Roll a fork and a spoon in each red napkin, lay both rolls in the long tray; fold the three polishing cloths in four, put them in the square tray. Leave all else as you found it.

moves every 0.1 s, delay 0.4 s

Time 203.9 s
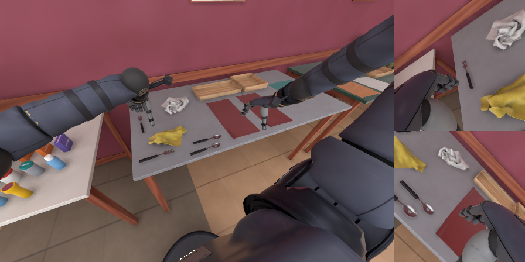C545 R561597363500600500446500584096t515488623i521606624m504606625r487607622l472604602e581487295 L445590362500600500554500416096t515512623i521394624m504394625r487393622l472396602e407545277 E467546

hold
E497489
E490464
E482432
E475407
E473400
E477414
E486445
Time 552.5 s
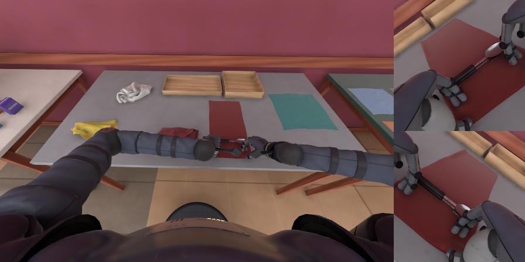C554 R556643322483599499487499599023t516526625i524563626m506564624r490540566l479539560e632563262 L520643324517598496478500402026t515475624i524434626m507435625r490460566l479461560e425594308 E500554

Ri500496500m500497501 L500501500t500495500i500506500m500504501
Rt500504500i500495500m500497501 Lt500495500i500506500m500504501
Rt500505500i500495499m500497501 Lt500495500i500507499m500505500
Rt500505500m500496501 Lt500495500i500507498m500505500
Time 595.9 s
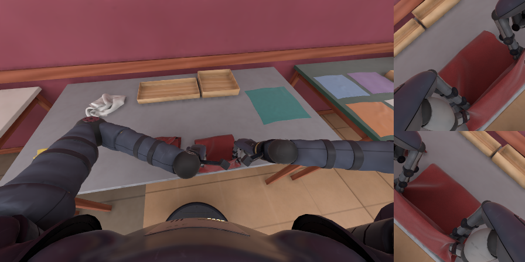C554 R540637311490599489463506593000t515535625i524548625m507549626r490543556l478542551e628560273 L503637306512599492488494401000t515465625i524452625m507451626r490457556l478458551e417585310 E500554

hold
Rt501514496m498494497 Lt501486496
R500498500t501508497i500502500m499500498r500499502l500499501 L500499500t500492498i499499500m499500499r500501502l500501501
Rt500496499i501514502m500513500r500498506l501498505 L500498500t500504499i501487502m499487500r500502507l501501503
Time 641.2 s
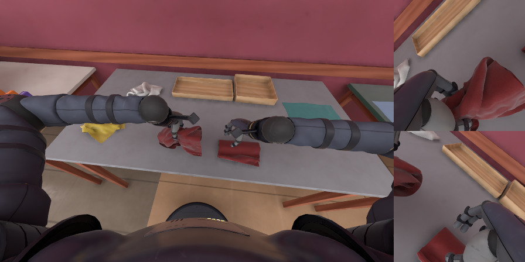C554 R533618325483599497480500598041t515519625i524575625m507575625r490540566l479539560e624559281 L477614329497599484481483403018t514476625i525443626m507441626r490457556l478458551e392559305 E500554

hold
hold
hold
hold
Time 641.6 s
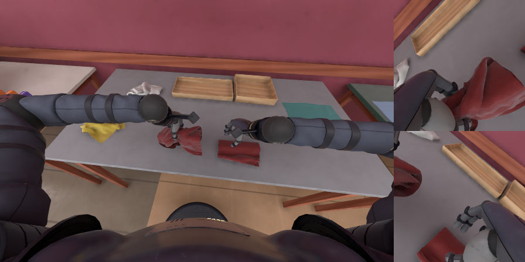C554 R533618325483599497480500598041t515519625i524575625m507575625r490540566l479539560e624559281 L477614329497599483480483403018t514476625i525443626m507441626r490457556l478458551e392559305 E500554

hold
hold
hold
hold
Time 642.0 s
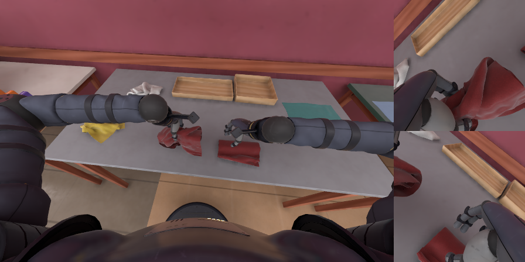C554 R533618325483599497480500598041t515519625i524575625m507575625r490540566l479539560e624559281 L477614329497599483480483403018t514476625i525443626m507441626r490457556l478458551e392559305 E500554

hold
hold
hold
hold
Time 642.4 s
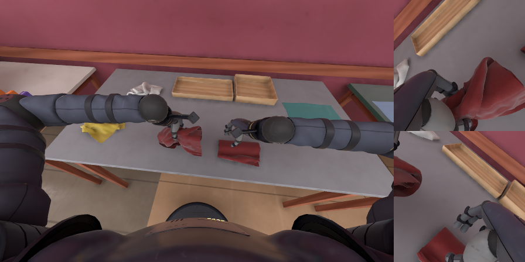C554 R533618325483599497480500598041t515519625i524575625m507575625r490540566l479539560e624559281 L477614329497599483480483403018t514476625i525443626m507441626r490457556l478458551e392559305 E500554

hold
hold
hold
L500505499499499501500
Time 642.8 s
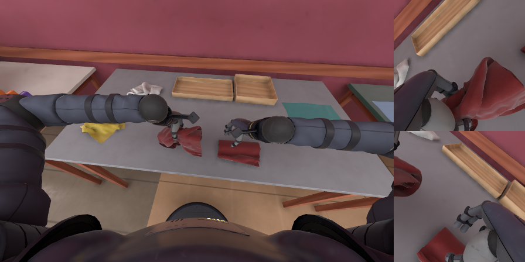C554 R533618325483599497480500598041t515519625i524575625m507575625r490540566l479539560e624559281 L477614329497599483480483403018t514476625i525443626m507441626r490457556l478458551e392559305 E500554

L499510498498498501500
L500515498498498500500
L500518500498498500500
L501517505
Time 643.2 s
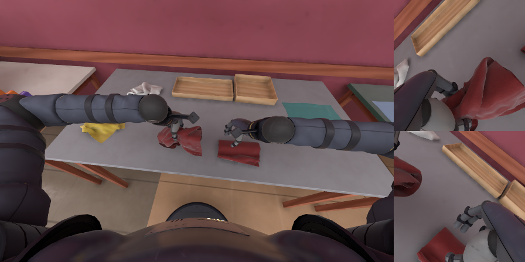C554 R533618325483599497480500598041t515519625i524575625m507575625r490540566l479539560e624559281 L477614329497598483481483403018t514476625i525443626m507441626r490457556l478458551e392559305 E500554

L501515511
L502514514
L502513514
L502513514502500500500
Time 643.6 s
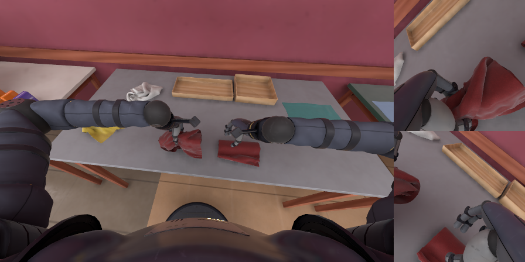C554 R533618325483599497480500598041t515519625i524575625m507575625r490540566l479539560e624559281 L477621328497598480484479404018t514476625i525443626m507441626r490457556l478458551e393562305 E500554

L502513514503500500500
L502513513503500499500
L502512514503500499500e503504501
L502512514504500499500e505503502
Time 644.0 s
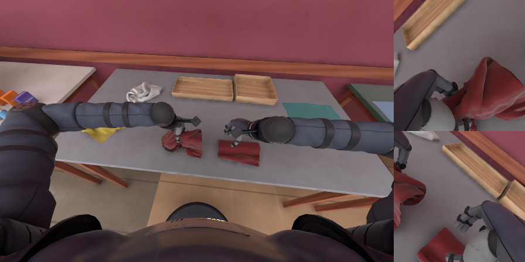C554 R533618325483599497480500598041t515519625i524575625m507575625r490540566l479539560e624559281 L478628335497598480484480403018t514476625i525443626m507441626r490457556l478458551e395566306 E500554

L502512514504500499500
L502512514506500499500
L502511515508500499500
L501511515509500499500
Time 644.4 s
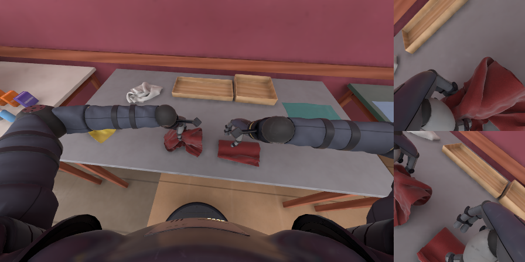C554 R533618325483599497480500598041t515519625i524575625m507575625r490540566l479539560e624559281 L479634341497599484483484403018t514476625i525443626m507441626r490457556l478458551e397569307 E500554

L502510513509500498500
L502508510507500498500
L501505507505500499500
L500502504
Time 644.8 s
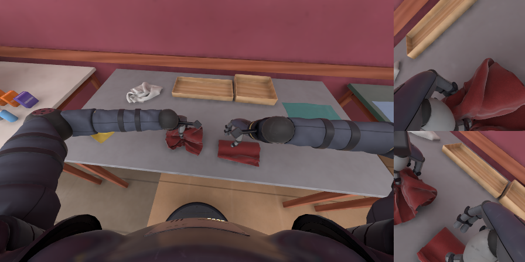C554 R533618325483599497480500598041t515519625i524575625m507575625r490540566l479539560e624559281 L480639348499600494483494402018t514476625i525443626m507441626r490457556l478458551e399572307 E500554

hold
hold
hold
Lt501485497i498507498m500505498
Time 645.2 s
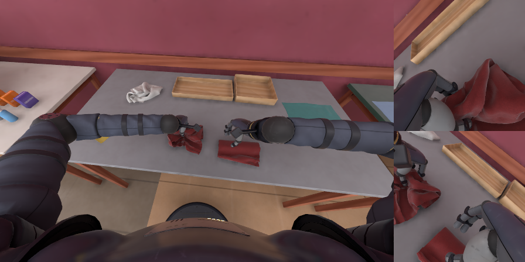C554 R533618325483599497480500598041t515519625i524575625m507575625r490540566l479539560e624559281 L480642353501600503483503401018t514476625i525444626m507442625r490457556l478458551e399575306 E500554

Lt501496499i500494501m500493501r500502502l500501501
L500500500t501514500i501475501m500476501r500502504l501502505
Lt501524499i500471500m500468500r500502509l501503506
Lt500523499i499472498m500474499l501501506
hold
